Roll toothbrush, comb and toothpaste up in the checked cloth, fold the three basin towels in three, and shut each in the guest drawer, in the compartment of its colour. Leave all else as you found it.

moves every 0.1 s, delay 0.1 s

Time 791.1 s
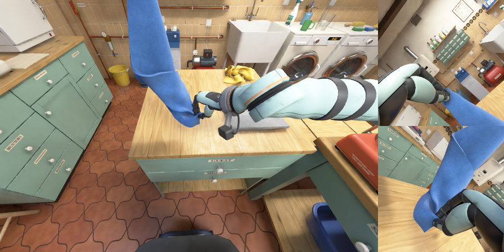C550 R511569314479596519442472577000t512536602i514550605m504547604e605534281 L475483335497586551503551414000t511465605i515464603m505459607e416487263 E497534

Rt500491502i502502500m500505501
Rt499490502i501503501
Ri501503500m500503500
Rt500492500i500508500m500507500
hold
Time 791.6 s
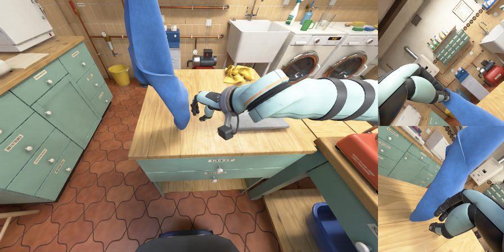C550 R511569314479596520443472577014t512525605i518552605m503553605e605534281 L475483335497586551503551414000t511465605i515464603m505459607e416487263 E497534

R500498499i500505500
hold
hold
Rt500497500i500503500m500502500
Rt500493500i500507500m500507500
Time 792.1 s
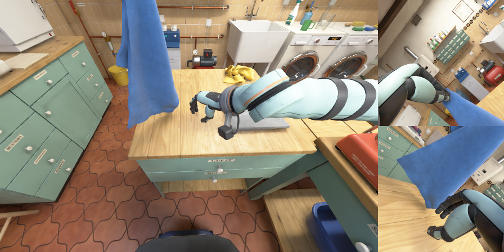C550 R511569314479596520443472577026t513520604i518559605m503559605e605534281 L475483335497586551503551414000t511465605i515464603m505459607e416487263 E497534

hold
hold
hold
hold
R501497498t500498500i500502500m500501500
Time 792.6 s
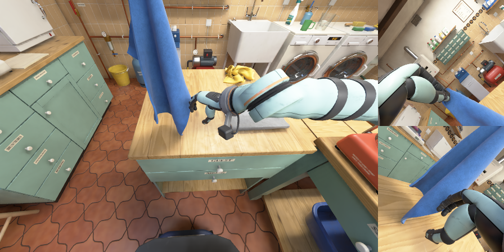C550 R511569314479596520443472577040t512513604i518565605m503566605e605534281 L475483335497586551503551414000t511465605i515464603m505459607e416487263 E497534

R510491496501500501500
R518484493502500501500t500497500i500502500m500502500
R521481492503500501500i500502500m500502500
R521482492502500502500t500498500i500502500m500503500
R520483492502500502500t500497500i500503500m500503500
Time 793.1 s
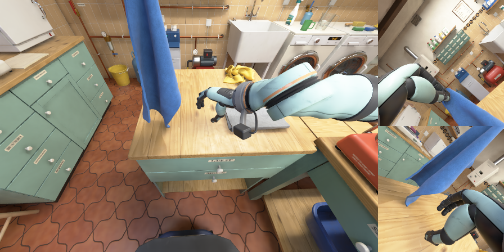C550 R518564312478595522443469576044t512511604i518568605m503568605e612531274 L475483335497586551503551414000t511465605i515464603m505459607e416487263 E497534

R520483492502500502500
R520483492t500497500i500503500m500503500
R521483491502500501500m500502500
R521483492502500502500t500497500i500503500m500503500
R519485494502500502500
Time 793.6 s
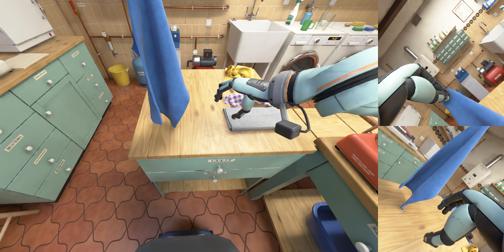C550 R530555308475593526444464575051t512508604i518571605m503571605e622526258 L475483335497586551503551414000t511465605i515464603m505459607e416487263 E497534

R510490496
R502496498
hold
hold
hold
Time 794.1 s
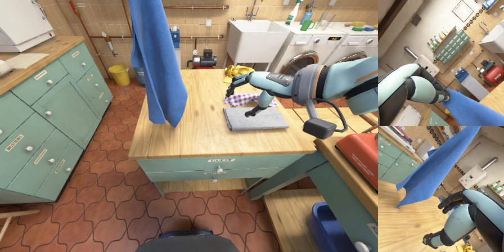C550 R535551307473592528445462574055t512506604i518573605m503573605e625525250 L475483335497586551503551414000t511465605i515464603m505459607e416487263 E497534

hold
hold
hold
hold
hold
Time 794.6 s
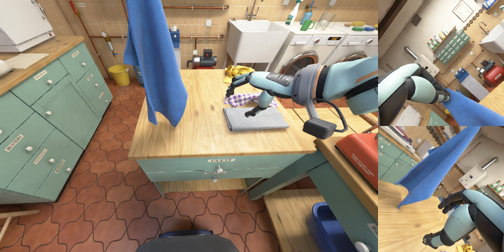C550 R535551307473592528445462574055t512506604i518573605m503573605e625525250 L475483335497586551503551414000t511465605i515464603m505459607e416487263 E497534

hold
hold
hold
hold
hold
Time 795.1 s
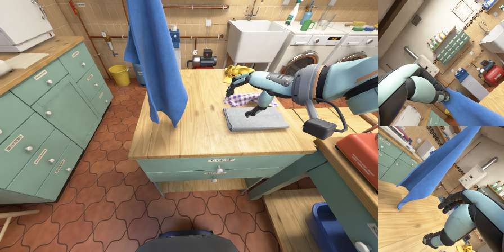C550 R535551307473592528445462574055t512506604i518573605m503573605e625524250 L475483335497586551503551414000t511465605i515464603m505459607e416487263 E497534

hold
hold
hold
hold
hold
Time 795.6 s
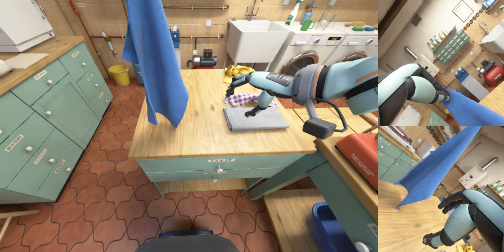C550 R535551307473592528445462574055t512506604i518573605m503573605e625524250 L475483335497586551503551414000t511465605i515464603m505459607e416487263 E497534

hold
hold
hold
hold
hold
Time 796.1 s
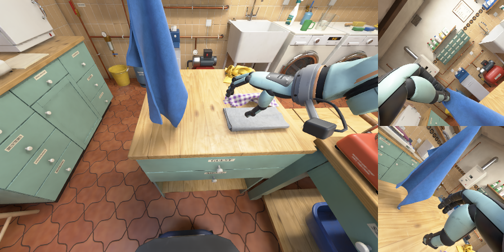C550 R535551307473592528445462574055t512506604i518573605m503573605e625524250 L475483335497586551503551414000t511465605i515464603m505459607e416487263 E497534

hold
hold
hold
hold
hold
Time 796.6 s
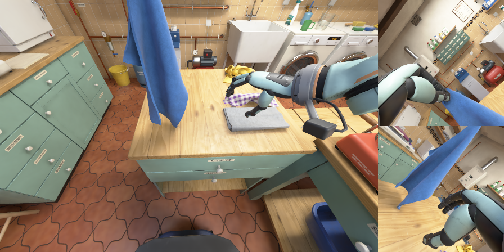C550 R535551307473592528445462574055t512506604i518573605m503573605e625524250 L475483335497586551503551414000t511465605i515464603m505459607e416487263 E497534

hold
hold
hold
hold
hold
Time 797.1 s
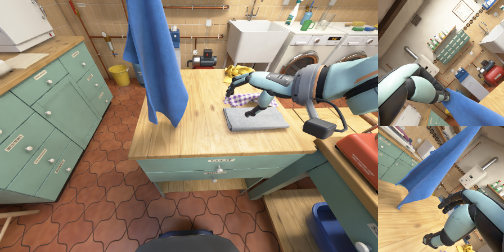C550 R535551307473592528445462574055t512506604i518573605m503573605e625524250 L475483335497586551503551414000t511465605i515464603m505459607e416487263 E497534

hold
hold
hold
hold
hold
hold
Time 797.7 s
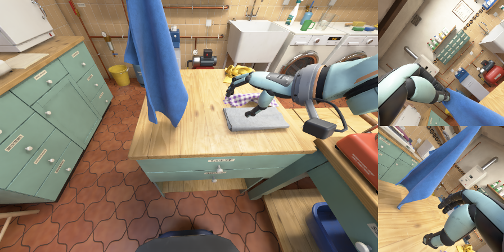C550 R535551307473592528445462574055t512506604i518573605m503573605e625524250 L475483335497586551503551414000t511465605i515464603m505459607e416487263 E497534

hold
hold
hold
hold
hold
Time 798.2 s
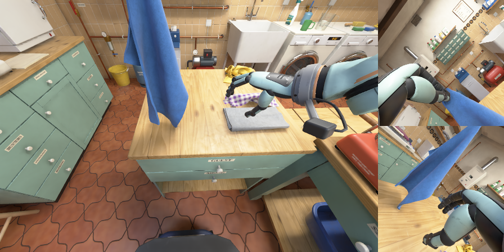C550 R535551307473592528445462574055t512506604i518573605m503573605e625524250 L475483335497586551503551414000t511465605i515464603m505459607e416487263 E497534

hold
hold
hold
R500498499 L499498498
R501497501498499501500 L500497496500505502500
R502496504496499502500 L501496494499510504500
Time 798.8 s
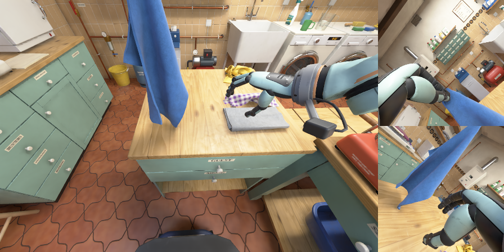C550 R535551307473592528445462574055t512506604i518573605m503573605e625524250 L475483335497586551503551414000t511465605i515464603m505459607e416487263 E497534

R502495505495499502500 L500496494498511504500
R503495505495499502500 L500497494497511504500
R503496505495499502500 L500496494497511504500
R503496505496498502500 L501496493498511504500
R503495504496498502500 L501496493498512504500
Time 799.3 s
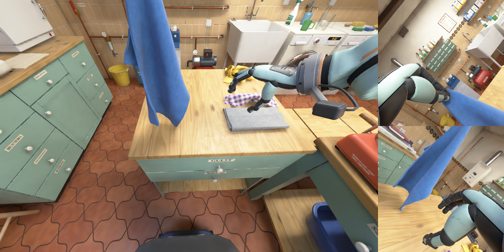C550 R537549310469593519445466576055t512506604i518573605m503573605e625525250 L477482333500588548482547414000t511465605i516463603m505460607e413489264 E497534

R503495504495499502500 L501496493498512504500
R502495505495499502500 L500496494497511504500
R503495505496499502500 L500496494497511503500
R504495505496499502500 L501496494498512503500
R503495505495499502500 L500496494498512504500
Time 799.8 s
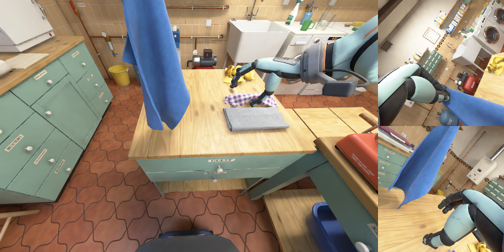C550 R538547313464593509444471577055t512506604i518573605m503573605e624525251 L478480331504590543460541418000t511465605i516464603m505460607e411491265 E497534

R502495505495498502500 L500497494499511505500
R502495504496498502500 L501497494500510504500
R501495504496498502500 L502497493500511504500
R500495504495498502500 L502497493500511505500
R500495504495499502500 L501497493500511505500
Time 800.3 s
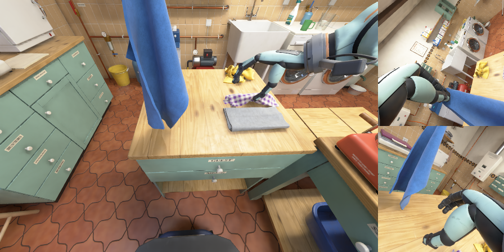C550 R540545316460592500442475578055t512506604i518573605m503573605e624526254 L479479329505591541440536429000t511465605i516464603m505460606e411493267 E497534

R500495504496499502500 L501497493500511504500
R500496504496498502500e496500507 L501498493500511504500
R501497504495498502500 L501497493500511504500
R501496505495498502500 L501497494500510505500
R501495505496498502500 L502497493500510505500
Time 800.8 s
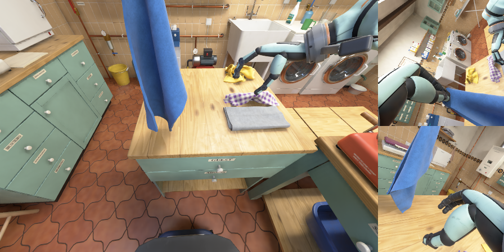C550 R541543318457589489441481578055t512506604i518573605m503573605e622526257 L481477325506591540423530444000t511465605i516464603m505461606e412494268 E497534

R501496504496499502500 L502498493500511504500
R501496505495499502500 L500498494500511504500
R499496505495498502500 L500498494501510504500
R498496505496498502500 L500499494502510504500e501500502
R498496504496498502500 L500499493502511504500
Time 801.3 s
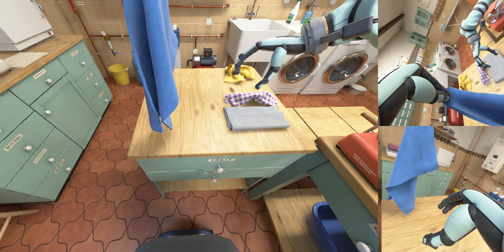C550 R541541321454586480439485578055t512506604i518573605m503573605e620527261 L483477323506592540411523461000t511465605i515464603m505461606e414494270 E497534

R498496503495498502500 L501498492503511504500
R498496504495498502500 L502499493503510504500
R498496505496498502500 L502499494502510504500
R498496505496498502500 L501499494502510504500
R498495505496498502500 L500499493502510503500
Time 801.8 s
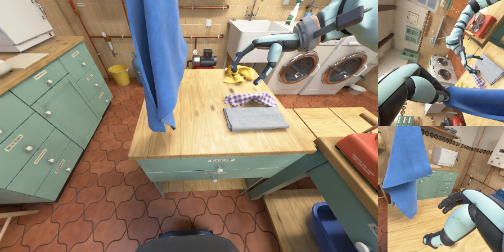C550 R541540324451582470436490576055t512506604i518573605m503573605e617528266 L484477320507590543403517480000t511465605i515464603m505461606e415495271 E497534

R497496504496498501500 L500498493502511503500
R497497504495498501500e491507513 L500498494503511504500
R498496504495498502500e491509513 L500499494503510504500
R499495504495498502500e491507512 L501499494503510504500
R497495504496497502500e490505512 L501498493503510503500
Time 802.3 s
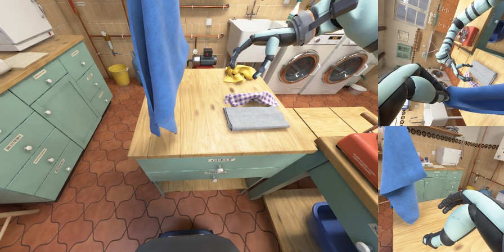C550 R540538327450577460433494574055t512506604i518573605m503573605e613530272 L486477318510588546401511501000t511465605i515464603m505461606e417496272 E497534

R495496504496497502500e489506512 L500499493503510502500
R495495504495498502500e488508514 L500499493504510501500
R495494503495498502500e487511514 L501500492504510501500
R496497504496498502500e485515516 L501501493504510502500
R496495505496498502500e484513515 L501499493504510502500
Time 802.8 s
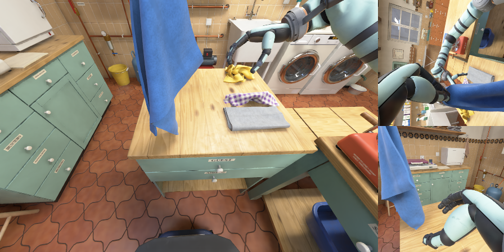C550 R538536330449571451429498571055t512506604i518573605m503573605e608534278 L487477314516586549402506521000t511465605i515464603m505461606e418497274 E497534

R496497504495497502500e483513515 L501500493504510502500
R496497504495497502500e483513515 L501500494504510502500
R496496504496498502500e482511514 L501500494504510502500
R496497504496498501500e481510513 L501500493504510501500
R496496503496497502500e480508513 L501499492504510501500
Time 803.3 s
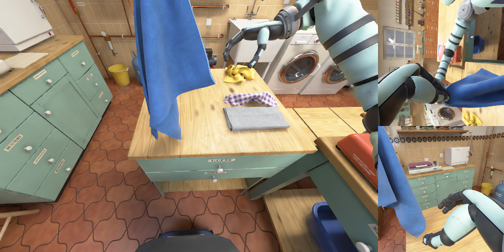C550 R537535333449564443426501567055t512506604i518573605m503573605e600541285 L489478311522582552408500539000t511465605i515464603m505461606e419499275 E497534

R495497503496497502500e480509512 L500500494503509502500
Re486504508 L500499496502505501500
R498499500499500500500
hold
hold
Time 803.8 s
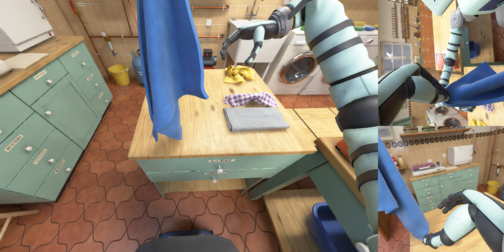C550 R535534335449559437424503565055t512506604i518573605m503573605e593544289 L490478309528580553414496550000t511465605i515464603m505461606e419499276 E497534

R500498498
hold
hold
R500498498
hold
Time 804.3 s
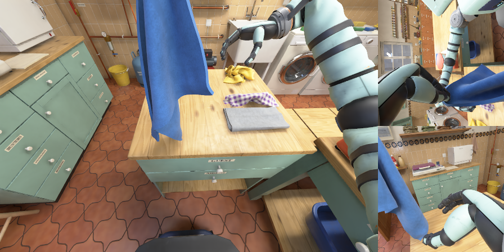C550 R535534335449559437424504565055t512506604i518573605m503573605e593544290 L490478309528580553414496550000t511465605i515464603m505461606e419500276 E497534

hold
hold
hold
hold
hold
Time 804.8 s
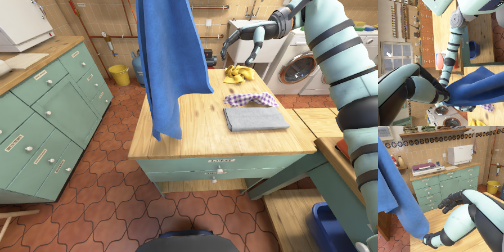C550 R535534335449559437424503565055t512506604i518573605m503573605e594544290 L490478309528580553414496550000t511465605i515464603m505461606e419500276 E497534

hold
hold
hold
hold
hold
hold
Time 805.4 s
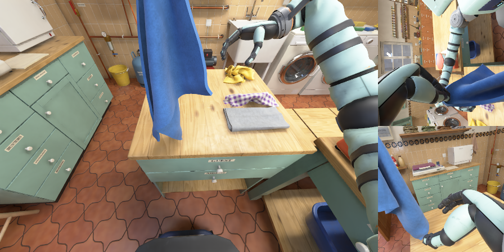C550 R535534335449559437424503565055t512506604i518573605m503573605e594544290 L490478309528580553414496550000t511465605i515464603m505461606e419500276 E497534

hold
hold
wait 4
R499498497501503499500e501505500 L498499502500499500500
R498496496503507498500e504509498 L497500505499496499500
R499496496503509498500e506508497 L497500505499495499500
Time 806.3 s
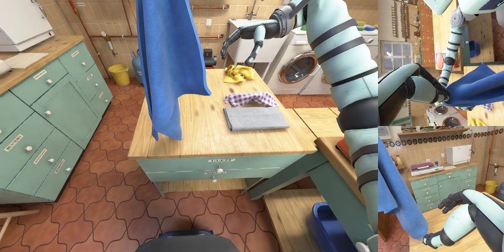C550 R535533335448560440426504567055t512506604i518573605m503573605e594545289 L489478310527580553413497549000t511465605i515464603m505461606e420499276 E497534

R499496495503509498500 L496499505500495499500
R498497495503509498500 L496500505499495499500
R497496496503509498500 L496500504499495499500
R498496496503508498500 L496500505499495499500
R498497496503508498500 L497500506499495499500
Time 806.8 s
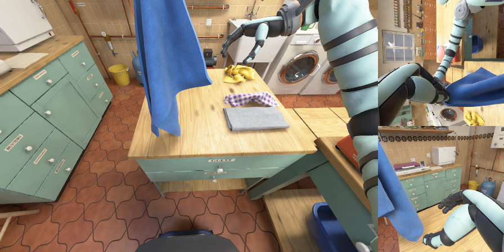C550 R534533333441566453439502579055t512505604i518573605m503573605e600547286 L487479314523581554408499540000t511465605i515464603m505461606e418500276 E497534

R498497496502509498500 L497499505499496499500
R498497495502509497500 L497499505499496499500
R498497495503508497500 L497500505500495498500
R497497496503508497500 L497500505500494498500
R497496496502509497500 L496500505499495499500
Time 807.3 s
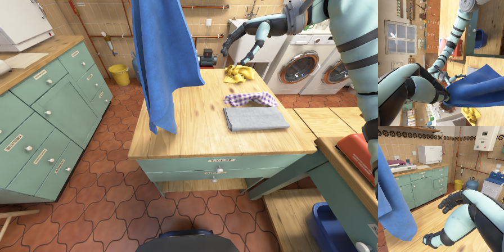C550 R532532331438571467453501588055t512505604i518573605m503573605e604546282 L486479318520581555405502531000t511465605i515464603m505461606e417501276 E497534

R497496496502509497500 L496500505499495499500
R497496496502508497500 L496501506500495499500
R497497495502508497500 L496501506500495498500
R497497495502508497500 L496500505499495498500
R497496496502508497500 L496499504499495499500
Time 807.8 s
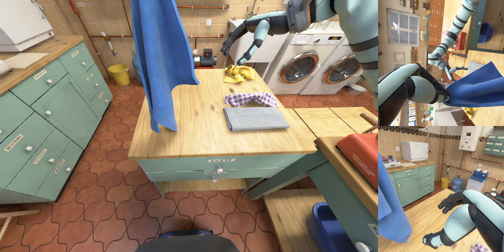C550 R530531330438576480469500595055t512505604i518573605m503573605e607543280 L484481322517582555403506522000t511465605i515464603m505461606e416502276 E497534

R498496496502509497500 L497499505499495499500
R498496495502509498500 L498499505500495498500
R497496495502508498500 L498499505500495498500
R497497496501509499500 L496499506500495499500
R497497496501509500500 L496500506499495499500
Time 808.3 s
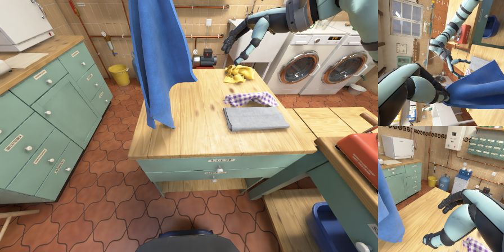C550 R528530329439579493485497599055t512505604i518573605m503573605e609539278 L482481326514582555401508512000t511465605i515464603m505461606e415502276 E497534

R497497496501508500500 L497500505499495498500
R497497497500508500500 L497499505500495498500
R497496497500509500500 L497499506500494499500
R497496496501509500500 L496500506500494498500
R497497496501509500500 L496500505500495498500
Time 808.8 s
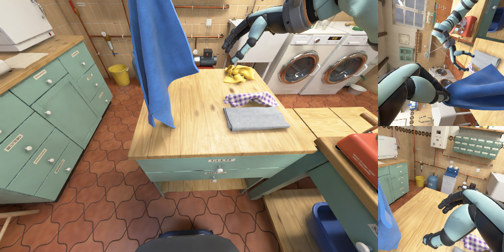C550 R526529328439579504502497600055t512505604i518573605m503573605e610535277 L480482330510583555401511502000t511465605i515464603m505461606e415503276 E497534

R497497496501509500500 L496500505500495499500
R498497496501508500500 L497500505500495499500
hold
R499498498500501500500 L500499499500499499500
L500499499
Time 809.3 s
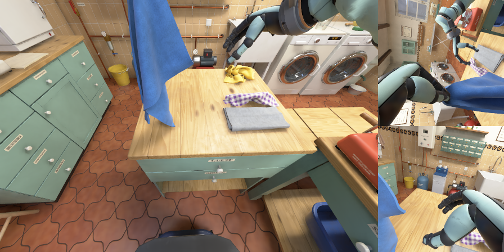C550 R525529327440579513515495599055t512505604i518573605m503573605e609531276 L479482333508583555401513495000t511465605i515464603m505461606e414503277 E497534

L500499499500500500500
hold
hold
L499498498
hold
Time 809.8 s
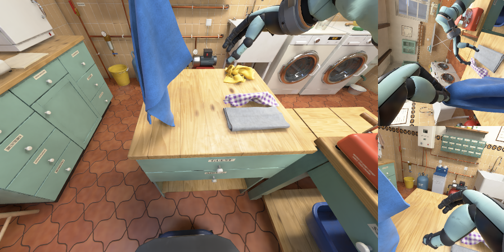C550 R525528327440579513515495599055t512505604i518573605m503573605e609531276 L479483333508583555401514495000t511465605i515464603m505461606e414503277 E497534

hold
hold
hold
hold
R500498499
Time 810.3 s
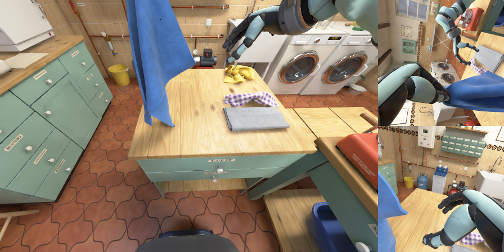C550 R525529327440579513515495599055t512505604i518573605m503573605e609531276 L479482333508583555401514495000t511465605i515464603m505461606e414503277 E497534

hold
hold
hold
hold
hold
